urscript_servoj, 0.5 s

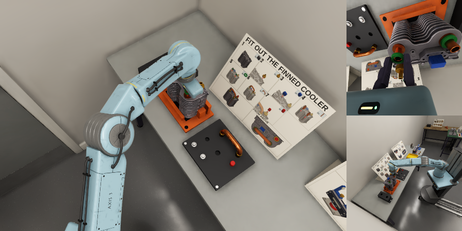R joints -17 59 -47 59 13 85 -7, 732 -32 217, 7 -6 -100, 63 77 -1, 26. Torso joints 578. Base. Camera 233 -139 1081, 40 12 -91, 30 -95 0
servoj([-0.3027, 1.0274, -0.8138, 1.0293, 0.2333, 1.4777, -0.1247])
rq_move(162)
set_torso([0.578])
set_base([0.000, 0.000, 0.0000])

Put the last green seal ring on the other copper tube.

servoj([-0.3047, 1.0477, -0.8009, 1.0589, 0.2653, 1.4194, -0.1149])
rq_move(255)
